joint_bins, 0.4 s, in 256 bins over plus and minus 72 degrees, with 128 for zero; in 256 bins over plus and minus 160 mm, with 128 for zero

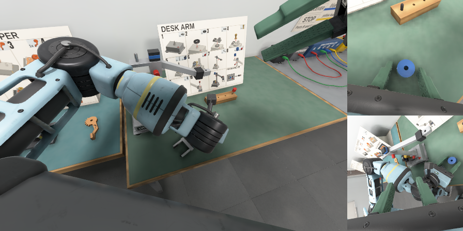R joints 125 43 -48 111 -64 80 -119, 445 -91 328, 9 75 -66, 31 -65 -70, 46. L joints 129 7 -105 114 48 -78 99, 484 -68 19, 61 -19 -77, -31 -95 0, 52. Torso joints 306. Base. Head 11 52. Camera 219 14 398, 61 12 -79, 19 -98 0

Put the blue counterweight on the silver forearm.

128 128 128 128 128 128 128 106 128 128 128 128 128 128 128 25 128 128 128 128 128 128
